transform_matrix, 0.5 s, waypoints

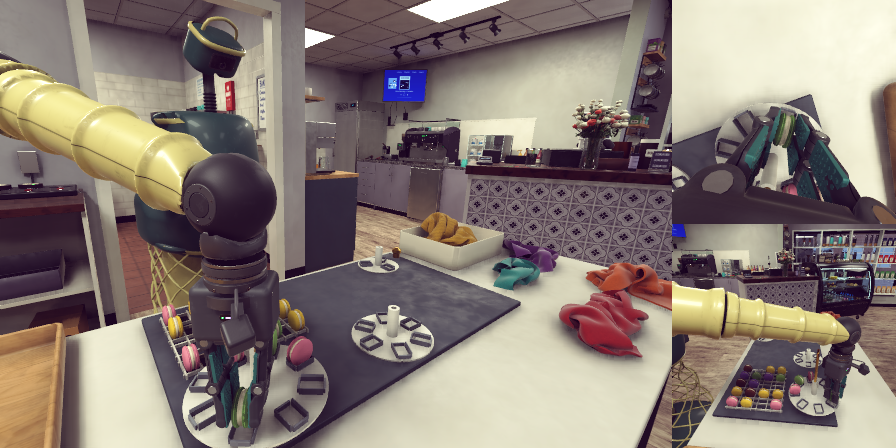R 905 -410 895, 0 0 -100, -73 -69 0, 21. Camera 1191 -568 1180, -66 71 -24, 73 68 2
matrix: 0.688 -0.725 0.003 0.905 -0.725 -0.688 0.003 -0.410 0.000 -0.004 -1.000 0.895; gripper: 0.021

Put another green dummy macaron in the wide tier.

matrix: 0.689 -0.725 0.002 0.905 -0.725 -0.689 0.002 -0.409 0.000 -0.003 -1.000 0.884; gripper: 0.000
